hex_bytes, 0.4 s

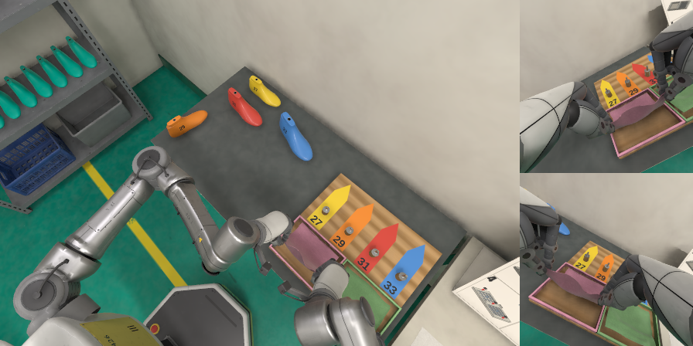R 102 816 53, -15 98 10, 71 4 70, 0, tips 17 43 136, 19 56 136, 7 49 68, -11 47 60. L 7 816 147, 9 98 -15, -71 -4 -70, 0, tips 17 -43 135, 18 -56 136, 7 -48 68, -11 -47 60. Base. Camera 978, -7 91 40, 100 7 0

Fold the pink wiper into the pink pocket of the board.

7E17268D3825802806FFF8008008008008008008008008008008008007DB8D08E17F18027F3FFF800800800800800800800800800800800800800800800
